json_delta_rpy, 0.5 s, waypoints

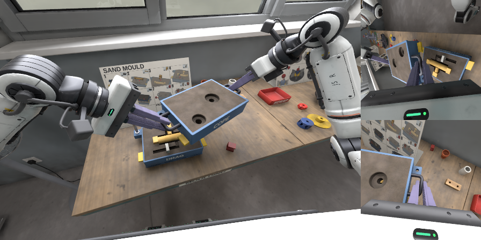R 550 -269 231, 46 27 -85, 50 -87 0, 12. L 388 19 230, 18 -68 -71, -35 63 -70, 12. Base. Head -6 48. Camera 151 -9 512, 66 -7 -75, -10 -99 0

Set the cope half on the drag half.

{"right": {"position": {"x": -3.4, "y": -1.7, "z": 8.9}, "rotation": {"roll": 0.0, "pitch": -1.3, "yaw": -0.3}, "grip": 0.00}, "left": {"position": {"x": -2.0, "y": -0.2, "z": 7.0}, "rotation": {"roll": -0.8, "pitch": -0.1, "yaw": 0.4}, "grip": 0.00}, "base": {"forward": 0.0, "left": 0.0, "turn_left": 2.3}}
